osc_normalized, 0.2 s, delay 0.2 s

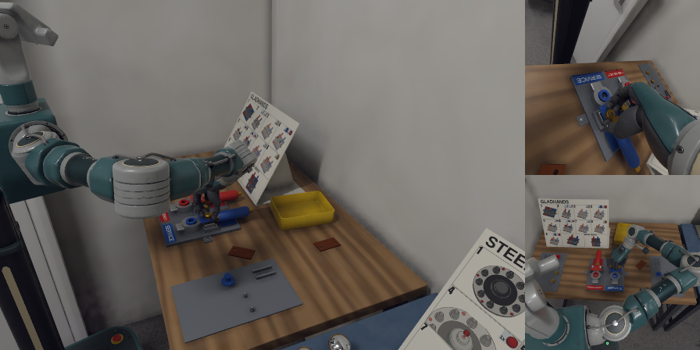R 416 -257 943, 0 0 -100, -42 91 0, 22, tips 14 28 124, 24 65 125, 7 66 125, -10 40 65, -21 40 59. Base. Camera 51 -1087 1530, 49 74 -46, 83 -56 -1

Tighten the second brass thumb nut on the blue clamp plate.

[0.002, 0.010, -0.001, 0.007, 0.005, 0.646, 0.54, 0.000, 0.000, 0.000, 0.000, 0.000, 0.000, 0.000, 0.000, 0.000, 0.000, 0.001, 0.007, 0.000, 0.000, 0.000, 0.000, 0.000, 0.000]
